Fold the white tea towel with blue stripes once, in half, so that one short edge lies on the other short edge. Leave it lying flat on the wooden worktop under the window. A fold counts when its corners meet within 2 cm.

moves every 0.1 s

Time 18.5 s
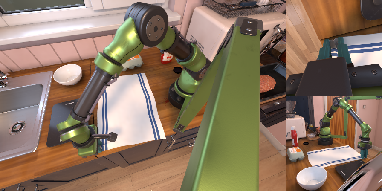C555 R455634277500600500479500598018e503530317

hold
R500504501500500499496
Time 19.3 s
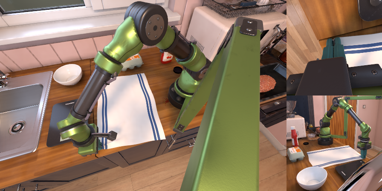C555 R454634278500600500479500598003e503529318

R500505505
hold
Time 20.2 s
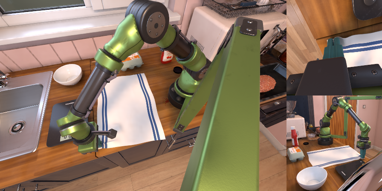C555 R454631280500600500480500598002e503529319

R496472515
R495463520
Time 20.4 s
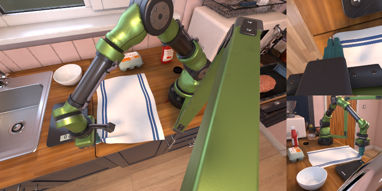C555 R453624284500600500479500598002e505525321

R495458524
R494458528500500499500
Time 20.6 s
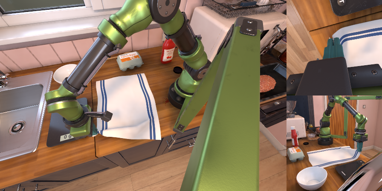C555 R452615290500600500479500598002e509521325

R493462533
R492466537
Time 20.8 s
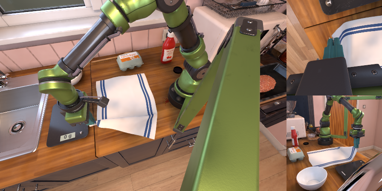C555 R450607297500600500479500598002e512517330

R491472542
R490479546
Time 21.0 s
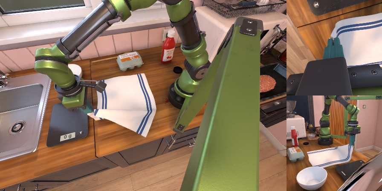C555 R448601307500600500479500598002e514515334

R489489548
R488498549
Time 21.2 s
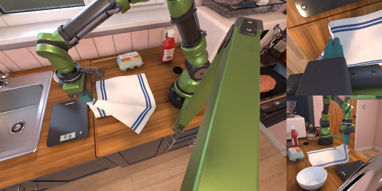C555 R446599318500600500479500598002e515514338

R489507550
R490515548
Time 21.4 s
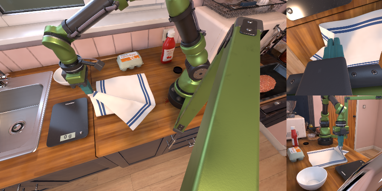C555 R444602329500600500479500598002e515514341

R490522545500499500500
R491527543
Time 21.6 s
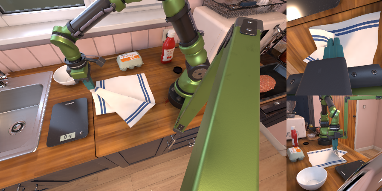C555 R441607338501600500479500598002e512516345

R491531541
R492534538
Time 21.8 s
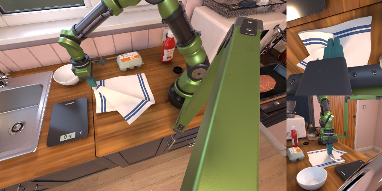C555 R440614347501600500479501598002e509519348

R493534534
R494533529
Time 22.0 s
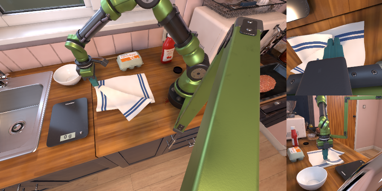C555 R438622354501600500479501598002e505522352

R495527522
R497519514
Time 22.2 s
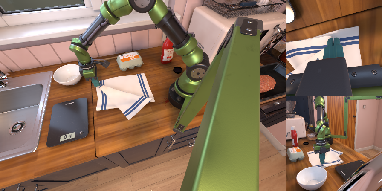C555 R437627359501600500479501598002e502526354

R499509507
hold
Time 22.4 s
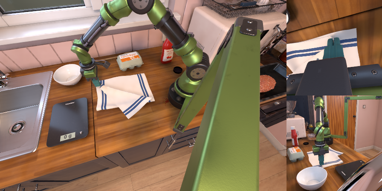C555 R437629360500600500479500598002e501527355

R500500500
hold
R499500500
R497503503
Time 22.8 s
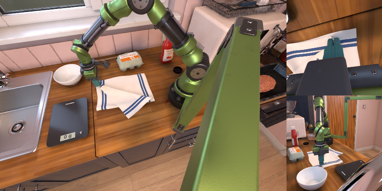C555 R437629360500600500479500598002e501527355

R494506505501500500500
R493506506
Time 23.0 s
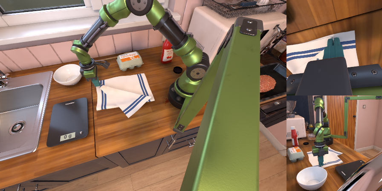C555 R436630361501600500479500598002e499529356

R493505505500500500516
R496503504
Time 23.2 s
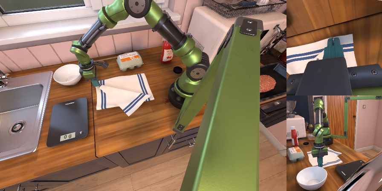C555 R434631362501600500479500598002e498530356

hold
hold
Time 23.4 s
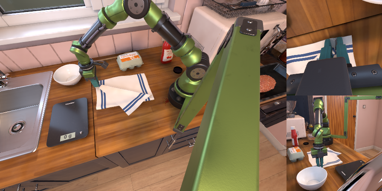C555 R434631363501600500479500598018e498531357

R500499499
R501491499
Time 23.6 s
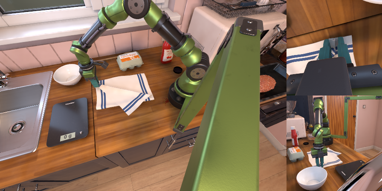C555 R434631362501600500479500598018e498530356

R503482497
R508473493500501500500
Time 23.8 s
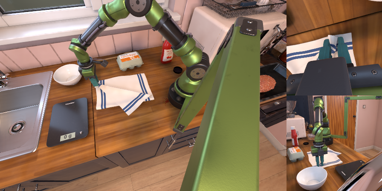C555 R434627362500600500479500598018e500528356

R514467487500502500503
R522468480500504500500
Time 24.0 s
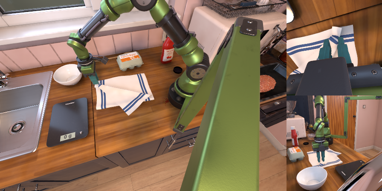C555 R437620359500600500480500598018e504523354

R528473474500505500504
R532480470500506500500
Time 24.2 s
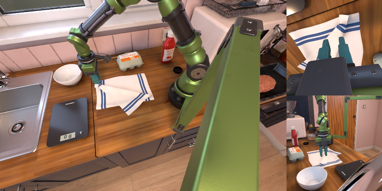C555 R443614354500600500484499599022e511517351

R534485469500507500500
R535489468500507499500
